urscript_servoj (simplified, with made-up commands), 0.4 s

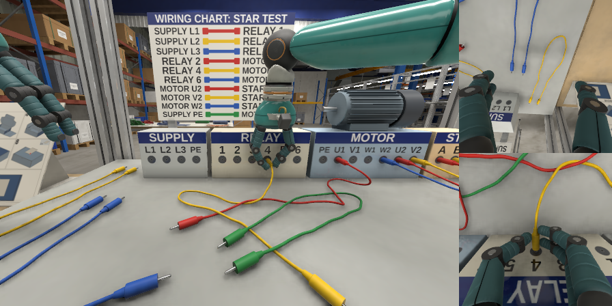R joints 94 41 -65 79 78 -89 -36, 588 -101 60, 14 0 -99, -4 100 -1, 9, tips 0 -14 145, 12 12 146, -12 13 147. L joints 76 91 -44 123 95 -90 -37, 428 309 159, 20 0 -98, -1 100 -1, 126, tips 0 75 145, 12 -74 147, -12 -74 147. Torso joints 452. Base. Head 0 15. Camera 199 0 185, 97 0 -26, 0 -100 0
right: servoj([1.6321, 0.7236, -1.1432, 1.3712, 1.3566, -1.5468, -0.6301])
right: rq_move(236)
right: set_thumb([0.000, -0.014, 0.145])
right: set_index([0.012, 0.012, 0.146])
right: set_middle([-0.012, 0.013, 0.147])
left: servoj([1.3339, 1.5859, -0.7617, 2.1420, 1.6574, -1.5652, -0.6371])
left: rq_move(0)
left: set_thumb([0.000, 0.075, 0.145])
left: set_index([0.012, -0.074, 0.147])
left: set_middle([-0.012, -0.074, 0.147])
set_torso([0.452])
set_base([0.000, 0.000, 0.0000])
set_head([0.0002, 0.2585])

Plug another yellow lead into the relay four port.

right: servoj([1.6383, 0.7142, -1.1408, 1.3433, 1.3709, -1.5572, -0.6498])
right: rq_move(254)
right: set_thumb([0.000, 0.004, 0.137])
right: set_index([0.012, -0.003, 0.140])
right: set_middle([-0.012, -0.002, 0.141])
set_base([0.000, 0.000, 0.0002])
